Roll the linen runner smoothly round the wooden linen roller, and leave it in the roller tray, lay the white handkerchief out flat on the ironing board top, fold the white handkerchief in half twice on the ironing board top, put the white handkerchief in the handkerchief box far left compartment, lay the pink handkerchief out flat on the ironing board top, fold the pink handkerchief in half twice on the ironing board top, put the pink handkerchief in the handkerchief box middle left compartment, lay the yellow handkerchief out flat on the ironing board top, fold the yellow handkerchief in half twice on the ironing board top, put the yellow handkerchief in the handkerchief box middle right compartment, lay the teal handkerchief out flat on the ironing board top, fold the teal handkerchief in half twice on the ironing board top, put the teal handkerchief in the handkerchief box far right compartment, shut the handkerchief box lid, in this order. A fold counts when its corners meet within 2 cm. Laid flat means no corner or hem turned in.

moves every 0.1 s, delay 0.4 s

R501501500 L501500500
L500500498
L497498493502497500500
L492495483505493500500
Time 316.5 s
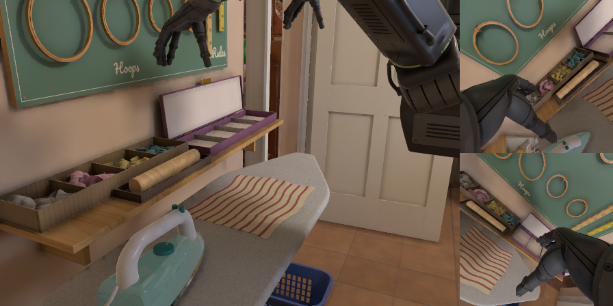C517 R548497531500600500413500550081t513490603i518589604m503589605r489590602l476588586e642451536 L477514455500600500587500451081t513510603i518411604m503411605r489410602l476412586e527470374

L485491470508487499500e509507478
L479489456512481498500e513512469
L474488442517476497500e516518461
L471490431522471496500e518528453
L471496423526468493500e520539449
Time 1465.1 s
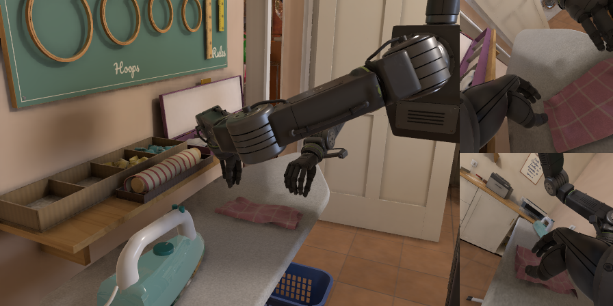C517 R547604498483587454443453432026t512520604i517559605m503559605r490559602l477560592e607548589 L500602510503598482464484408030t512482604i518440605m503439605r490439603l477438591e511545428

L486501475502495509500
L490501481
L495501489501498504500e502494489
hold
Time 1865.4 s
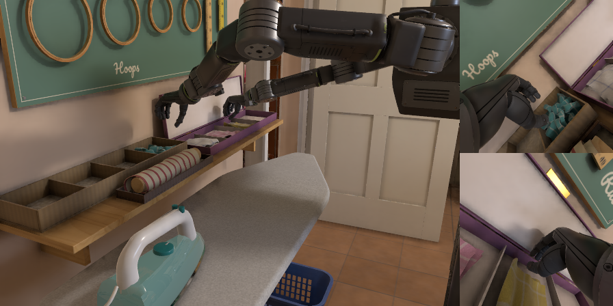C517 R495582640461588527429453552011t513527604i517550605m504551605r489551602l477553592e598532597 L455562537471593524571537441034t512484604i517438605m503437605r489437602l477435592e514499451

hold
R502502498
R503503497
R503504496
R503505496
R502505496
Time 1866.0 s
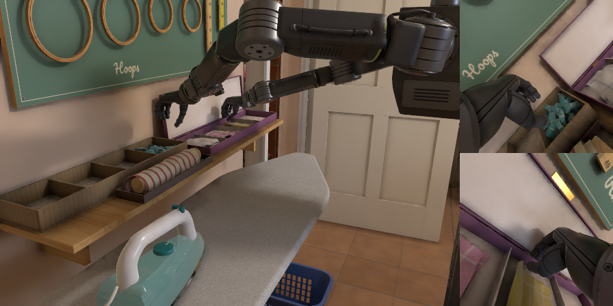C517 R494583639461588527429453552011t513527604i517550605m504551605r489551602l477553592e597533596 L455562537471593524571537441034t512484604i517438605m503437605r489437602l477435592e514499451

R501507496
R500507497
R500509498
R500509499
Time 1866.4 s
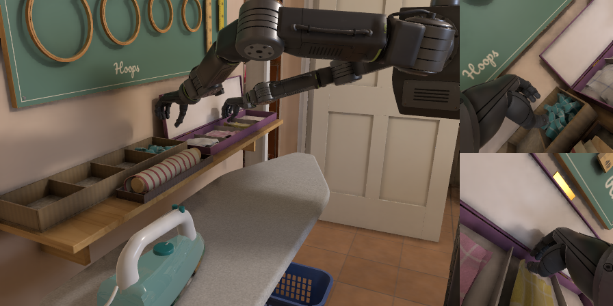C517 R494584638461588527429453551011t513527604i517550605m504551605r489551602l477553592e597534596 L455562537471593524571537441034t512484604i517438605m503437605r489437602l477435592e514499451

R499509499
R498508500
R497507501
R496506501
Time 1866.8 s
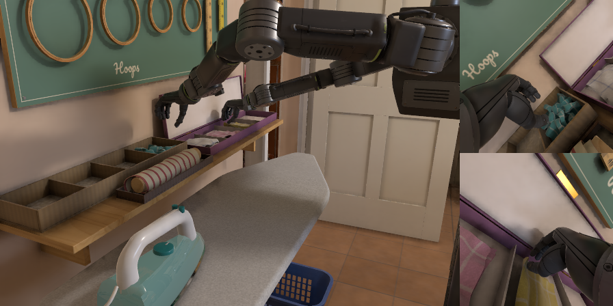C517 R494586637461588527429453551011t513527604i517550605m504551605r489551602l477553592e597535595 L455562537471593524571537441034t512484604i517438605m503437605r489437602l477435592e514499451

R497505501
R496504501
R497503501
R497500500
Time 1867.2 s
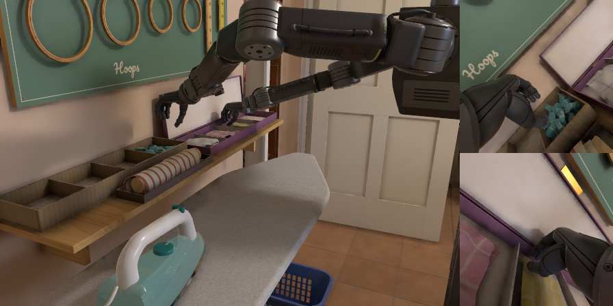C517 R493589637461588527429453552011t513527604i517550605m504551605r489551602l477553592e595536592 L455562537471593524571537441034t512484604i517438605m503437605r489437602l477435592e514499451

R499497500
R500494500
R501493501
R502493501
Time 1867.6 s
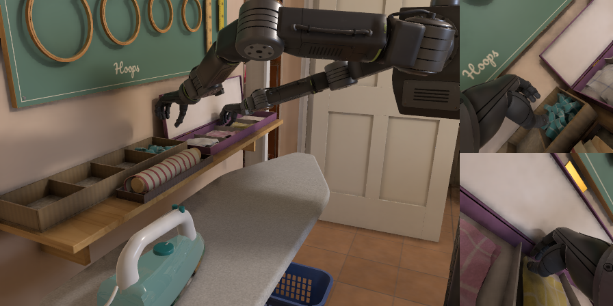C517 R492590638461588527429453551011t513527604i517550605m504551605r489551602l477553592e591536588 L455562537471593524571537441034t512484604i517438605m503437605r489437602l477435592e514499451

R502493500
R502493500
R503492500
R504492500
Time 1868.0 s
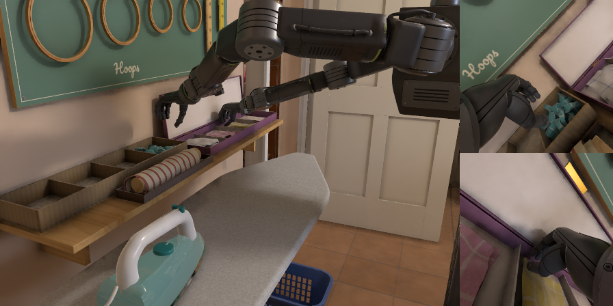C517 R491589638461588527429453551011t513527604i517550605m504551605r489551602l477553592e590536588 L455562537471593524571537441034t512484604i517438605m503437605r489437602l477435592e514499451

R505492500
R505492501e506492509
R504492501
R504492500
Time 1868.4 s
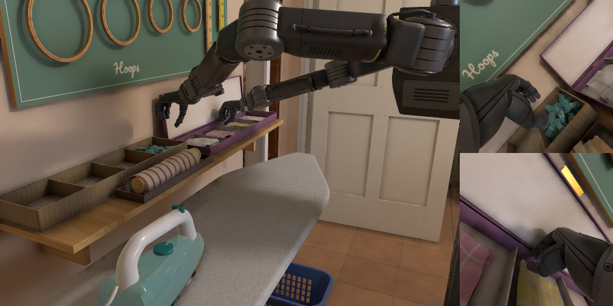C517 R491586639461588527429453551011t513527604i517550605m504551605r489551602l477553592e592534591 L455562537471593524571537441034t512484604i517438605m503437605r489437602l477435592e514499451

R505493500500500499500
R505493499
R505493500
R505494500
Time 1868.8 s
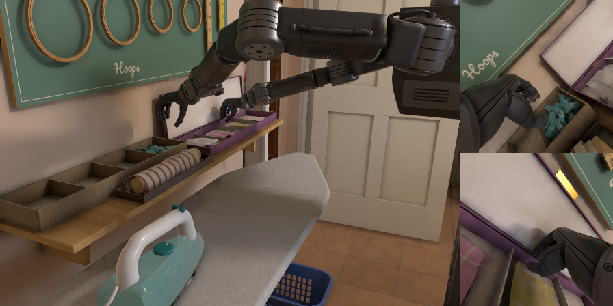C517 R492584639461588527429452551011t513527604i517550605m504551605r489551602l477553592e594533593 L455562537471593524571537441034t512484604i517438605m503437605r489437602l477435592e514499451

R505494499
R505494499
R506494500
R506494499
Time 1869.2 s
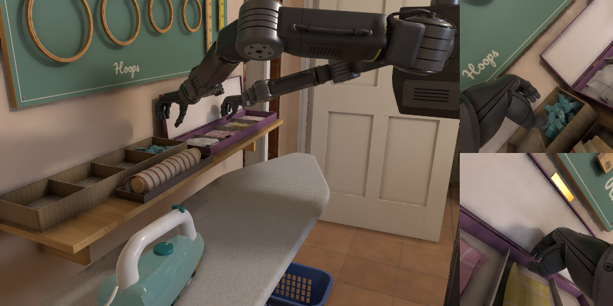C517 R493582639462588528428453551011t513527604i517550605m504551605r489551602l477553592e596531596 L455562537471593524571537441034t512484604i517438605m503437605r489437602l477435592e514499451

R506494499
R507493499
R507493499
R507493499
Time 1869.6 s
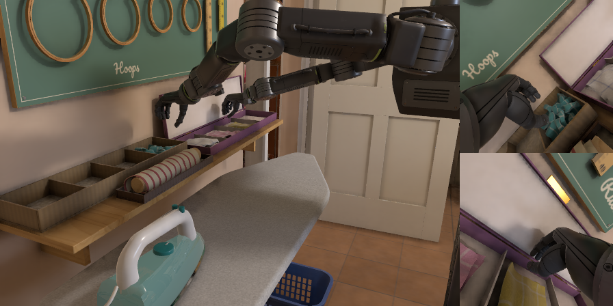C517 R494580639462588528428453551011t513527604i517550605m504551605r489551602l477553592e598530598 L455562537471593524571537441034t512484604i517438605m503437605r489437602l477435592e514499451

R507494499
R506494499
R506494499
R506494499
